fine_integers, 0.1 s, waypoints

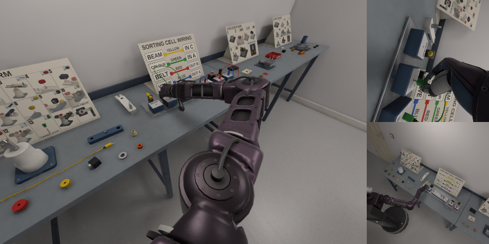R 393 -649 78, 20 -79 -58, 97 24 1, 3, tips 13 27 104, 13 48 105, 6 37 54, -8 36 48, -18 35 44. Base. Head -68 44. Camera 80 -79 494, 27 -66 -70, -93 -38 0
39314,-64874,7844,14197,17946,-7169,301,1265,2725,10438,1327,4831,10550,584,3741,5444,-837,3552,4822,-1799,3468,4392,0,0,0,-11861,7684

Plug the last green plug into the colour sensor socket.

39306,-64941,7775,14236,17988,-7117,0,1434,3809,10084,1530,3683,10089,579,3742,5412,-824,3608,4766,-1769,3398,4379,-3,-14,1,-11706,7660
